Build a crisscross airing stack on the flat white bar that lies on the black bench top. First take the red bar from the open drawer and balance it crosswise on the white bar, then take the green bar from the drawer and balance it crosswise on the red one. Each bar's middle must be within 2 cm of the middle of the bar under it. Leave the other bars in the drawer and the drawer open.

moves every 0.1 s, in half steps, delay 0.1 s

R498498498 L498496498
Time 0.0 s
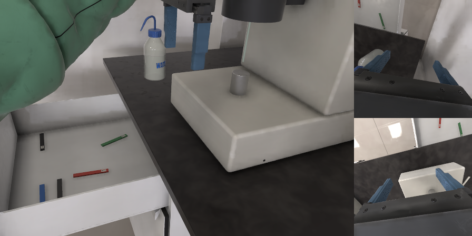C531 R504539372500600500462500593110e446519265 L439545511500600500462500593110e323538524

R492500503500498500500
R484508505500494502500e505496512
R473518512498488504500e508480505
R461528519496482506500e512466505
R448542526497476508500e511474509
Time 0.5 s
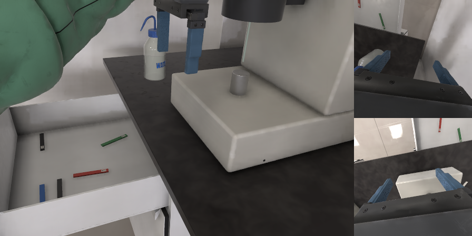C531 R500542375498600499456500590110e446517264 L439545511500600500462500593110e323538524

R438554531495470508500e511478517
R431562535495466510500e510496531 L498498498
R431562537493466511500
R431568535493466511500
R432568535493466509500
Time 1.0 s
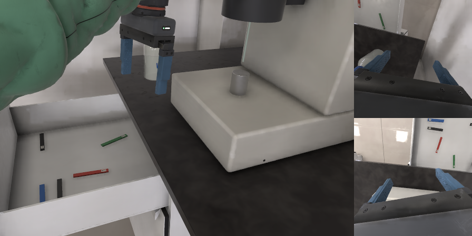C531 R483558384491599491432500573110e448513268 L439545511500600500462500593110e323538524

R434568535491466509500
R433570537491464509500e509512560
R436572535490464507500e513496559
R440572535490464505500e509506566
R442574535488464505500
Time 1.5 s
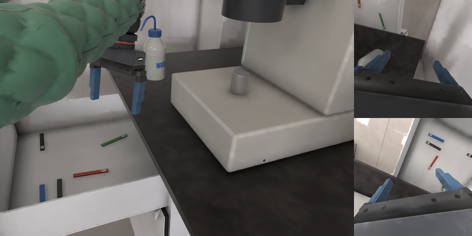C531 R466578394489597479412500547110e449518279 L439545511500600500462500593110e323538524

R446576532488466505500
R448578530488466505500
R450580530488466503500
R452580530490466503500
R458582529490466501500e488530575
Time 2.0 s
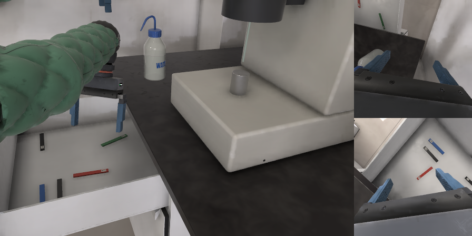C531 R452600403494593465401500516110e448526296 L439545511500600500462500593110e323538524

R462586527488464501500e486528579
R466586525488464499500e484530577
R473582520490468499500
R481574513492472499500
R490562505494478498500
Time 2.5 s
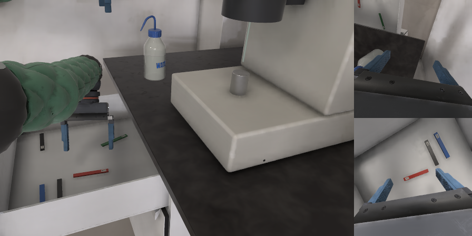C531 R443623410507589455401500485110e445533313 L439545511500600500462500593110e323538524

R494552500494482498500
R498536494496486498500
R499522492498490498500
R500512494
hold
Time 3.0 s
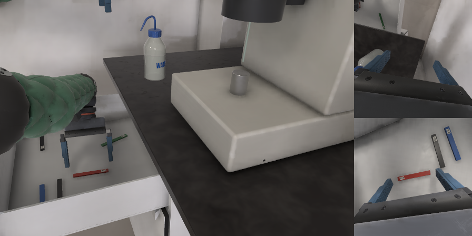C531 R442635410514587452404500471110e442538319 L439545511500600500462500593110e323538524

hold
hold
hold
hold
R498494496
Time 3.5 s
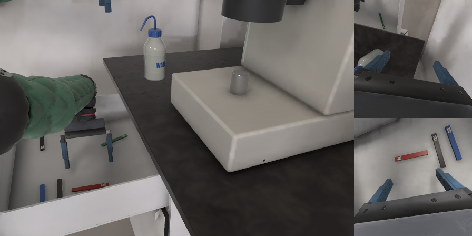C531 R442635410514587452404500471110e441538319 L439545511500600500462500593110e323538524

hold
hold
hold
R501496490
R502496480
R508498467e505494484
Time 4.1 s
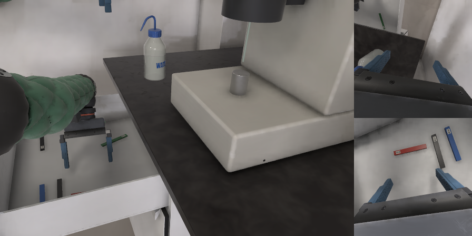C531 R442635409514587452404500471110e442538318 L439545511500600500462500593110e323538524

R511498455
R512496447500502500500
R510498443500504500500
R510498449
R507498461500502500500
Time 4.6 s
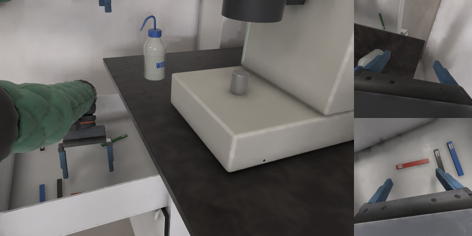C531 R445635397514587452404500473110e444536307 L439545511500600500462500593110e323538524

R504496476
R503498484
R501498492
hold
R498496498
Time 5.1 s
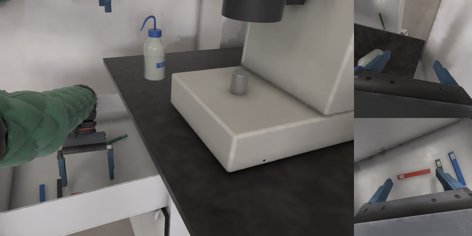C531 R447635391513587452404500474110e444535302 L439545511500600500462500593110e323538524

hold
R500500496
R501510490
R501520486
R503524484
R503520486e497506508
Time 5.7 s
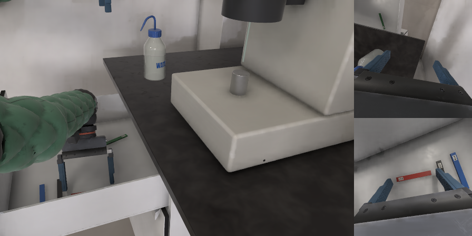C531 R447638390513587452404500474110e444536301 L439545511500600500462500593110e323538524

R501512490
R502504494
hold
hold
R498498498500500500460
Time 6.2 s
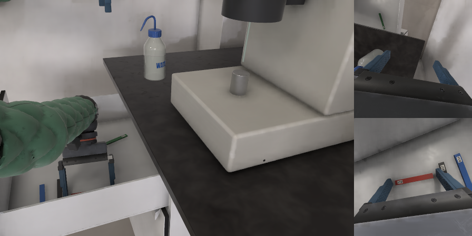C531 R448641388513587452404500474110e443537300 L439545511500600500462500593110e323538524

R500498498500500500460
R500498498500500500460
R500496498500500500490
R498496498500500500490
R498498498500500500490
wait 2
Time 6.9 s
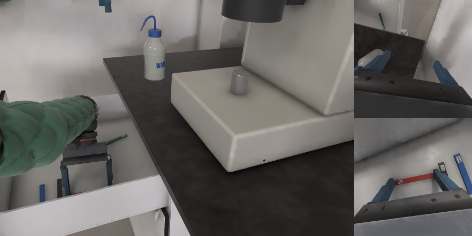C531 R448641388513586452404500474099e443537301 L439545511500600500462500593110e323538524

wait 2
R498486504
R497474512
R494456521500494500500
R492440529500488500500
R491420535500482500500
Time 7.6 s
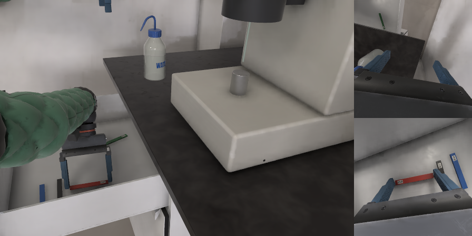C531 R447634391515587452404500471099e444535302 L439545511500600500462500593110e323538524

R493406539500480500500e520454531
R495400542500478500500e521448535
R501398544500478500500e519448535
R509400543500478500500e517448535
R517400543500478500500e517446535
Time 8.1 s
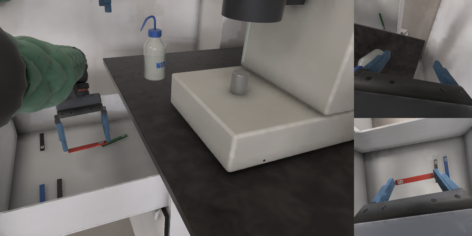C531 R446609403524587456412500453099e450522307 L439545511500600500462500593110e323538524

R525404544500478500500e515446535
R534406548500478500500e513444537
R542410549500478500500
R550416550500478500500
R560422552500476500500
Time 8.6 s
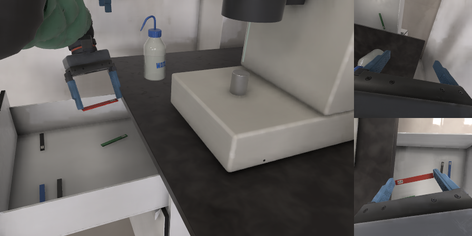C531 R455585416532587462424500435099e454506315 L439545511500600500462500593110e323538524

R566428553500476500500
R570434553500478500500
R574440554502478498500e499458544
R581448556502476498500
R585456556502476500500
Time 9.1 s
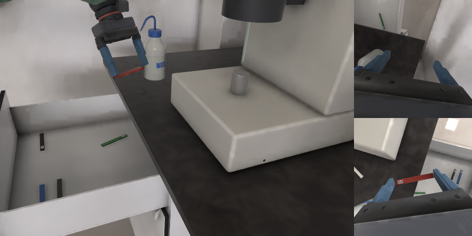C531 R474567432540587469439500420099e455493323 L439545511500600500462500593110e323538524

R587462556502478500500
R588472553502478498500
R590480555502476498500e485496563
R592488553502476498500e483498567
R592498553502478498500e477510572
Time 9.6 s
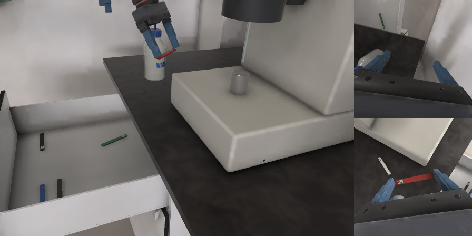C531 R499560448545587479458499409099e453486335 L439545511500600500462500593110e323538524

R588510549502478498500e474526576
R582518546502478498500e470532579
R575530540502480498500e467540587
R567540535502480498500
R559548532502482498500
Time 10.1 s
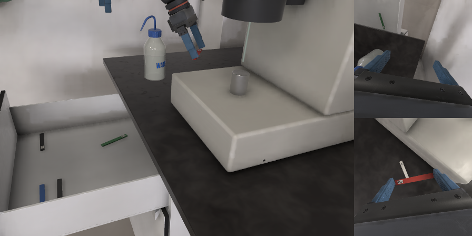C531 R522565462548587488476499403099e448489350 L439545511500600500462500593110e323538524

R544556523502484498500
R529560516500484498500
R519558507500486500500
R508548501502488500500
R502538496502492498500
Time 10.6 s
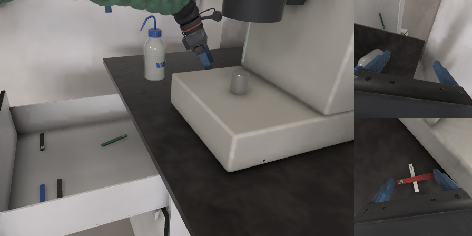C531 R532580468549587495490499400099e441499363 L439545511500600500462500593110e323538524

R498522496500494498500
R496510496
hold
hold
hold
R498508498
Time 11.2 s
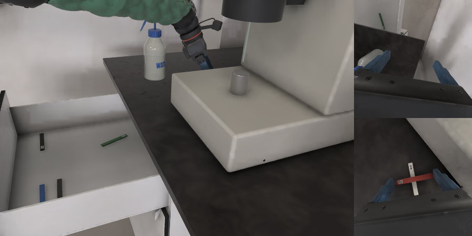C531 R532585468550587497494499400099e440503363 L439545511500600500462500593110e323538524

R498522500
R496524500
R496516498
R496510494
R496502494500500500514
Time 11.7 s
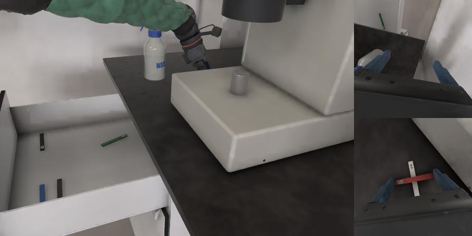C531 R532591469550587497494499400099e437507367 L439545511500600500462500593110e323538524

hold
hold
hold
hold
hold
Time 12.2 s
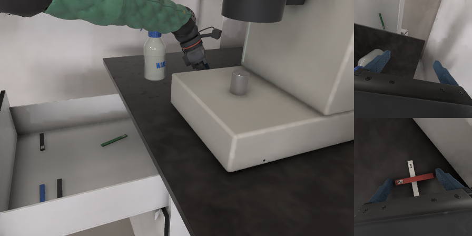C531 R532592469550587496494499400110e436508367 L439545511500600500462500593110e323538524

R496482496
R496468494
R494448494502500500500e494482521
R493434492
R489418489
R479422484500500500481
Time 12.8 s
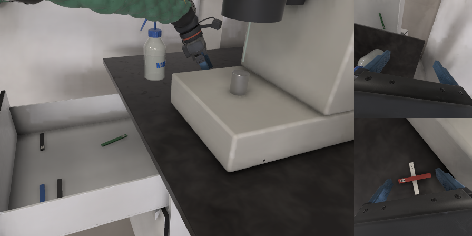C531 R532582468550586497494500400110e440501363 L439545511500600500462500593110e323538524

R470420476
R460430471500500502463e520468468
R451442466e519470466
R445454462500500500481
R437468457
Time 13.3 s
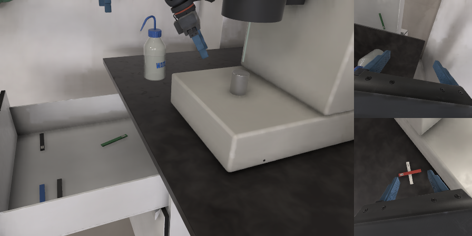C531 R523564462550586497494500400072e449489347 L439545511500600500462500593110e323539524

R430480453500500502482
R422492452
R414502448e511502455
R412516451498492500500
R412526453498484498500
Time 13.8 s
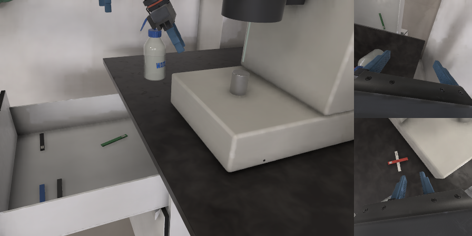C531 R504560450550586498494501400035e455484328 L439545511500600500462500593110e323539524

R410536455500478500500
R411542459500476500500
R411552461500476498500e501526464
R413558467500476498500
R416562472500476498500
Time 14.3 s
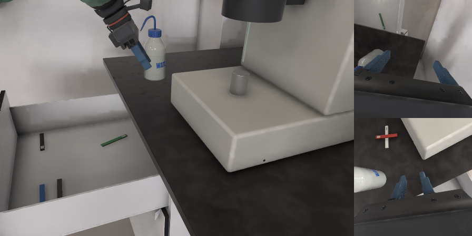C531 R480570439552585507514500401035e457487313 L439545511500600500462500593110e323539524

R418568478500476500500
R427574484500476500500
R431578489502476498500
R434584497502476498500
R442584504502478498500e490550521
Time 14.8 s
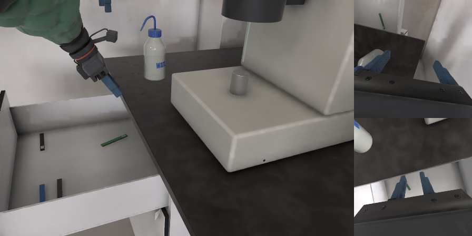C531 R460590434550584519536500407035e456498308 L439545511500600500462500593110e323538524

R447592514502476498500
R460592523502476498500
R474588528502478498500
R486586531502478498500
R496578532502480498500
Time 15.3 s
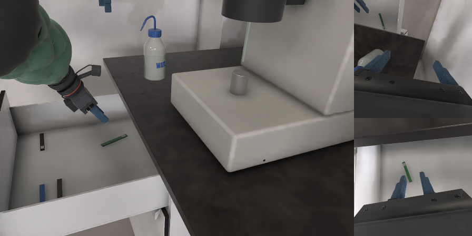C531 R448614439547583530555500416035e453511313 L439545511500600500462500593110e323538524

R504568532502482498500
R510552527502486500500
R512540523502488500500
R511526513
R506518506
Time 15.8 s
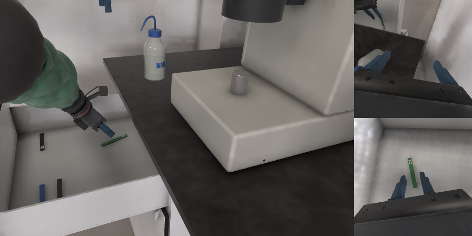C531 R449632448542582538567500426035e449520321 L439545511500600500462500593110e323538524

R504508502
hold
hold
hold
R504506506
